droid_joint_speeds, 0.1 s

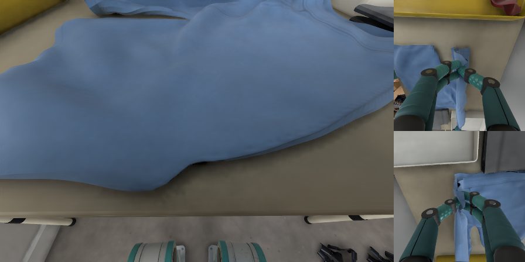R joints 107 69 -56 97 95 -104 -126, 538 -223 144, 0 0 -100, -100 0 0, 0, tips 0 -3 145, 12 8 146, -12 9 146. L joints 121 68 -65 96 -75 105 59, 519 186 208, 0 0 -100, 100 0 0, 0, tips 0 6 145, 12 -4 146, -12 -6 144. Torso joints 358. Base. Head 0 54. Camera 165 0 89, 58 0 -81, 0 -100 0

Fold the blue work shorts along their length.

[-0.03, 0.10, 0.05, 0.22, 0.08, -0.01, 0.13, 1.00, 0.000, 0.000, 0.000, 0.000, 0.000, 0.000, 0.000, 0.000, 0.000, 0.01, 0.11, 0.07, 0.26, 0.11, 0.01, 0.18, 1.00, 0.000, 0.000, 0.000, 0.000, 0.000, 0.000, 0.000, 0.000, 0.000, 0.000, 0.000, 0.000, 0.00, 0.00, 0.00]
